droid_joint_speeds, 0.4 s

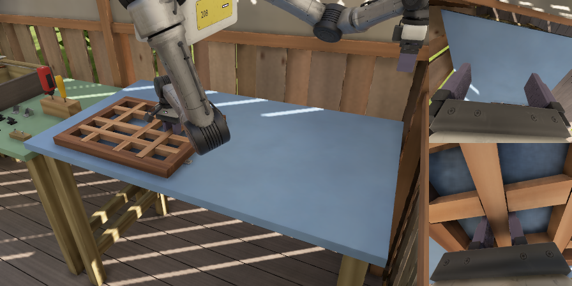R joints 22 -1 -140 115 15 -99 -125, -103 -11 877, 1 0 -100, -100 0 -1, 27. L joints 54 24 -41 88 52 -115 41, 583 188 1147, 0 0 -100, 0 -100 0, 94. Torso joints 530. Camera 559 -871 1465, -42 74 -52, 88 47 -5

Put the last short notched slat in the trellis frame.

[-0.04, 0.05, 0.04, -0.03, -0.05, 0.02, -0.07, 1.00, 0.00, 0.00, 0.00, 0.00, 0.00, 0.00, 0.00, 0.00, 0.001]
